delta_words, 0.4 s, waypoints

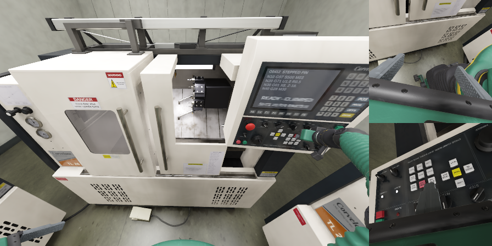R 593 461 451, 27 67 69, -93 -1 37, 0. L -388 536 73, 44 77 46, 82 -15 -55, 110. Base. Head 1 39. Camera 1930, 0 63 78, 100 1 0

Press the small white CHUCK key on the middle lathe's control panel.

R right 9 down 61 away 12 tipaway 0 L right 0 tipaway 0 B500500500
